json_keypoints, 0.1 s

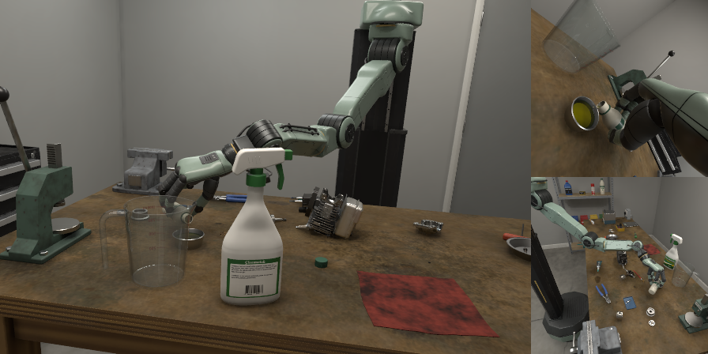R 725 -519 68, -10 -44 -89, 61 -73 29, 33, tips 21 30 148, 31 84 150, 8 82 149, -13 52 67. Camera 1612 -198 376, -96 -13 -23, -15 99 5
{"arm": {"points": [737.4, -466.0, 175.0, 708.9, -499.2, 60.1, 741.6, -538.4, 75.8], "thumb": [20.7, 30.5, 148.4], "index": [31.2, 83.6, 150.3], "middle": [7.9, 82.3, 149.5], "ring": [-13.5, 52.1, 67.4]}}

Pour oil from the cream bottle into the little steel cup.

{"arm": {"points": [728.4, -474.8, 177.6, 712.1, -506.8, 61.5, 735.1, -536.1, 72.9], "thumb": [22.2, 44.9, 144.8], "index": [30.2, 74.8, 148.5], "middle": [7.7, 77.1, 147.9], "ring": [-13.5, 52.2, 67.5]}}
